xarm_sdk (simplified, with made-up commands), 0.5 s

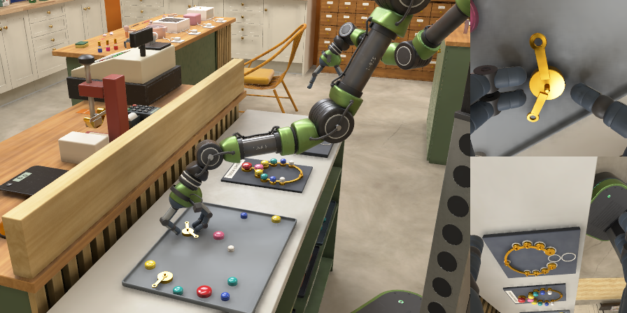R 700 -229 993, -14 22 -97, -84 -54 0, 126, tips 0 -75 146, 12 74 147, -12 74 147. L 333 728 831, 0 0 -100, 23 97 0, 38, tips 0 28 130, 12 -27 131, -12 -27 131. Base. Camera -712 1380 1608, 72 -57 -41, -62 -79 0
right.set_servo_cartesian([700.0, -229.3, 992.8, 179.8, 15.0, -57.2])
right.set_gripper_position(850)
right.move_thumb(0.0, -74.9, 145.6)
right.move_index(11.5, 73.6, 146.7)
right.move_middle(-11.5, 73.6, 146.7)
left.set_servo_cartesian([332.7, 727.9, 831.4, 180.0, -0.1, 166.9])
left.set_gripper_position(256)
left.move_thumb(0.0, 28.1, 129.8)
left.move_index(11.5, -26.9, 131.0)
left.move_middle(-11.5, -27.0, 130.9)
base.move(0.0, 0.0, 0.0)

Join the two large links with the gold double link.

right.set_servo_cartesian([699.9, -229.3, 992.8, 179.9, 15.1, -57.2])
left.set_servo_cartesian([332.2, 729.4, 824.1, 180.0, -0.1, 166.9])
left.set_gripper_position(262)
left.move_thumb(0.0, 28.9, 129.6)
left.move_index(11.5, -26.3, 131.0)
left.move_middle(-11.5, -26.8, 130.8)
